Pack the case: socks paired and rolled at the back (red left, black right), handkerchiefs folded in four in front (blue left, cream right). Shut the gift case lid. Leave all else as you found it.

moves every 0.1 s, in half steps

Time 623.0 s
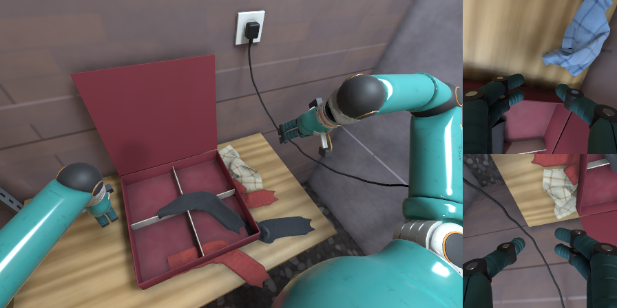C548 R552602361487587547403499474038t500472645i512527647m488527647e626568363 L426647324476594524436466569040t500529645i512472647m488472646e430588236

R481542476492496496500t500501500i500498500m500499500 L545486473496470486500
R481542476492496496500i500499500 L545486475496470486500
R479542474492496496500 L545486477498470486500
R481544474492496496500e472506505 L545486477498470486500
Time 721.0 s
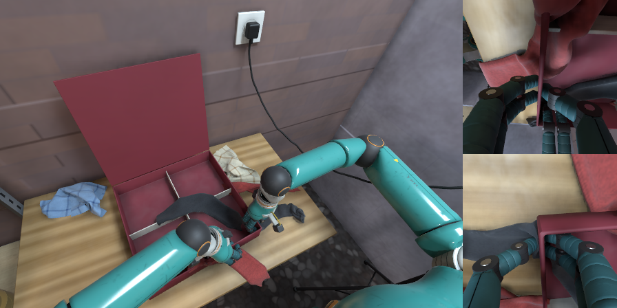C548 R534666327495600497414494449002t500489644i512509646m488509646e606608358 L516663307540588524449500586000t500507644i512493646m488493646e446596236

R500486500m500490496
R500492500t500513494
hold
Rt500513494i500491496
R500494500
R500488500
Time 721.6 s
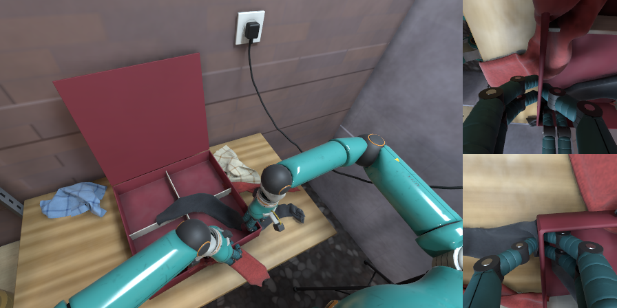C548 R534665327495600498414494449002t500490645i512509646m488509646e606608358 L516662307540588524449500586000t500507644i512493646m488493646e446596236

R500482500
hold
R500490500t500513494
Ri500490496
Rm500489495
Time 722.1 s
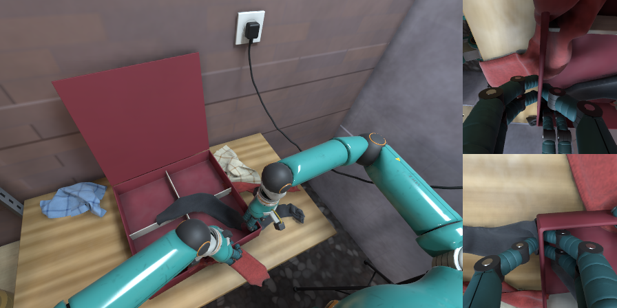C548 R534663327495600497414494449002t500490645i512508646m488508646e606607358 L516662307540588524449500586000t500507644i512493646m488493646e446596236

hold
Rt500514494
hold
R500488500t500514493
R500482500
R500482502i500489495
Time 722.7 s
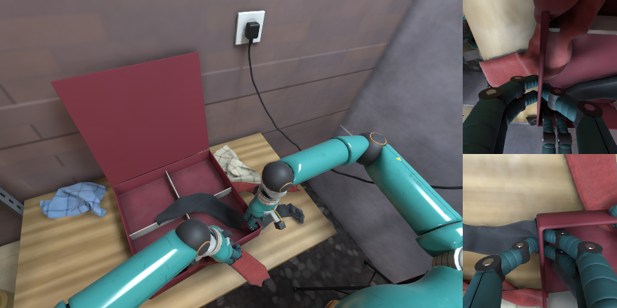C548 R534662327495600497414494449002t500490645i512509646m488509646e606606358 L516662308540588524449500586000t500507644i512493646m488493646e446596236

hold
R500492500m500488495
hold
R500494500t500514493m500489495
R500500500t500509495i500494497m500493496
R502504500t500502498i500500499m500500498
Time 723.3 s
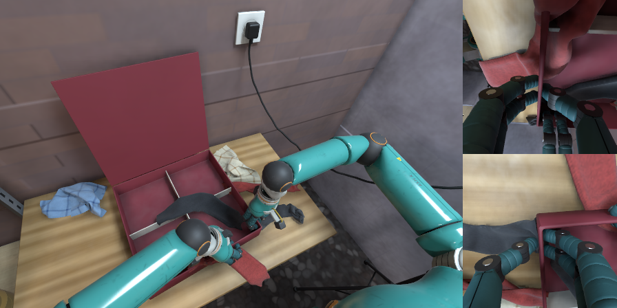C548 R534662327495600497414494449002t500489645i512509646m488509646e606606358 L516662308540588524449500586000t500507644i512493646m488493646e446596236

R502494500t500488500i500513500m500513500 L500508500500500500500
R500480500t500495500i500505500m500505500
R502462502t500487501i500512501m500512501
R502450504498498500500e502468498 L500498500
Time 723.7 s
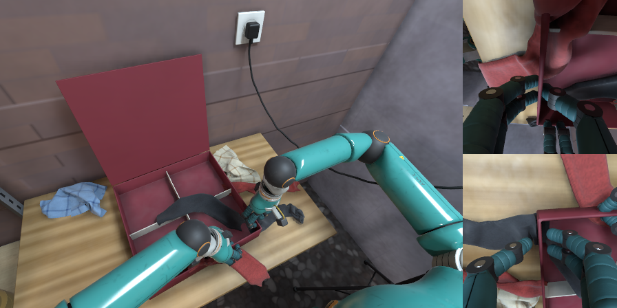C548 R534656327495600497414494449022t500480645i512519646m488519646e606604358 L516663307540588524449500586000t500507644i512493646m488493646e446596237

R504462506500484500500
R506486508502472498500t500498500
R508498510502466498500
R508500510502464498500
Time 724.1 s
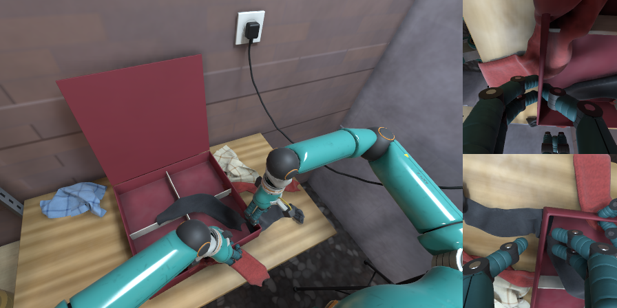C548 R536653329496600497427495432030t500476645i512523647m488523647e607601358 L516663307540588524449500586000t500507644i512493646m488493646e446596237

R506500508502464498500
R506500506502464498500
R508500506502464498500
R508500508502464498500
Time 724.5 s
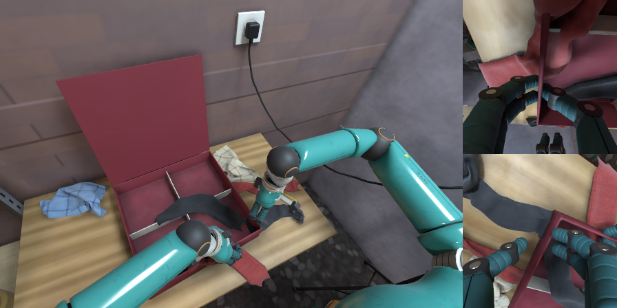C548 R537652331498600498448497415030t500476645i512523647m488523647e608602359 L516663308540588524449500586000t500507644i512493646m488493646e446596236

R506498508502464498500
R506498508502464500500
R508500508502464500500e510494502
R508500510502464498500
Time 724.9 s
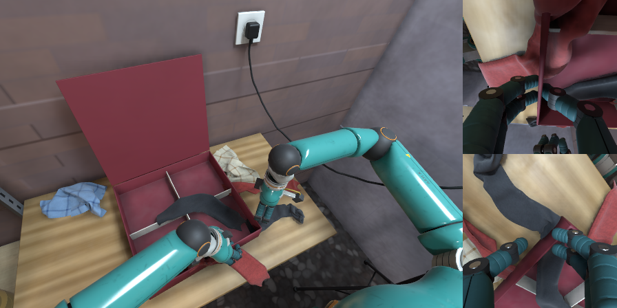C548 R539652333499600499474499404030t500476645i512523647m488523647e609602359 L516663308540588524449500586000t500507644i512493646m488493646e446596237

R506498510502464498500
R506500508502464498500
R504506506500466498500
R500512502498468500500
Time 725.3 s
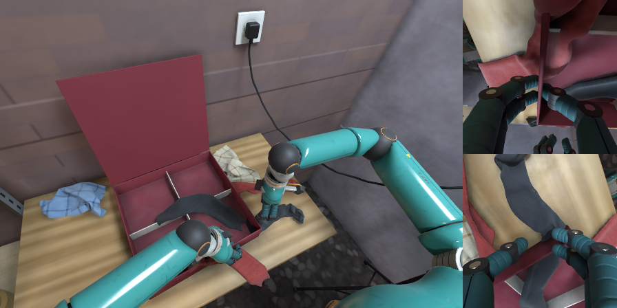C548 R540653334500600500497500400030t500476645i512523647m488523647e610602359 L516663308540588524449500586000t500507644i512493646m488493646e446596237

R498516502498468500500
R498516504498468500500
R498516504498468500500
R498516504498468500500
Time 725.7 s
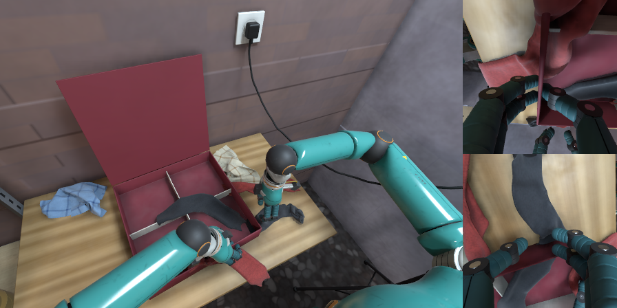C548 R539656335501600498524498403030t500476645i512523647m488523647e610605360 L516663308540588524449500586000t500507644i512493646m488493646e446596237

R500516504498468498500
R500516504496468498500
R500516504496468500500
R500514502498472500500
